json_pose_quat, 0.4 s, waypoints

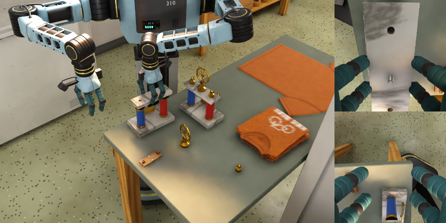R 436 -282 240, 0 0 -100, -87 -49 0, 49, tips 19 -33 131, 19 33 131, -19 32 131, -19 -32 131. L 314 -67 158, 0 0 -100, 89 45 0, 45, tips 18 31 130, 19 -30 131, -19 -30 131, -19 31 131. Base. Camera 1320 -154 985, -73 11 -67, 15 99 0
{"right": {"position": [0.436, -0.282, 0.240], "rotation": [0.001, 0.863, -0.505, -0.001], "gripper": 0.049, "thumb": [0.019, -0.033, 0.131], "index": [0.019, 0.033, 0.131], "middle": [-0.019, 0.032, 0.131], "ring": [-0.019, -0.032, 0.131]}, "left": {"position": [0.314, -0.067, 0.158], "rotation": [0.001, -0.523, -0.852, -0.002], "gripper": 0.045, "thumb": [0.018, 0.031, 0.130], "index": [0.019, -0.030, 0.131], "middle": [-0.019, -0.030, 0.131], "ring": [-0.019, 0.031, 0.131]}, "base": [0.000, 0.000, 0.000]}

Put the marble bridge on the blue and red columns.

{"right": {"gripper": 0.050, "thumb": [0.019, -0.032, 0.131], "index": [0.019, 0.032, 0.132]}, "left": {"position": [0.314, -0.068, 0.146], "rotation": [0.001, -0.529, -0.848, -0.002], "gripper": 0.030, "thumb": [0.018, 0.009, 0.123], "index": [0.019, 0.004, 0.117], "middle": [-0.019, 0.005, 0.117], "ring": [-0.019, -0.005, 0.117]}}
